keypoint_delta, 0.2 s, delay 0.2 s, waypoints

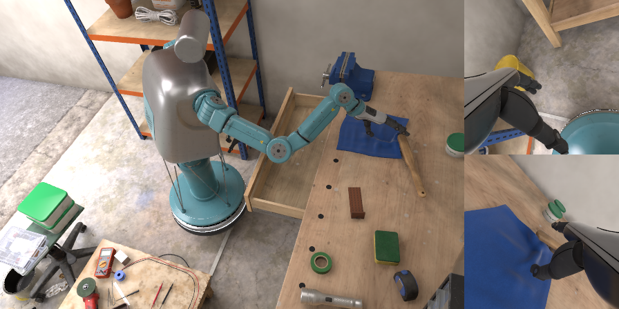R 344 1034 891, 10 99 -6, 94 -11 -32, 95, tips 15 38 124, 26 142 99, 4 153 102. L -209 1424 1231, -26 96 -11, -88 -29 -38, 96, tips 15 12 123, 21 -106 124, 4 -106 125. Camera 1960, -13 76 64, 98 17 0

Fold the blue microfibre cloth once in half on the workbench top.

R503523505500502500504496486t500495501i501504495m500501498 L499499499502502502502501502
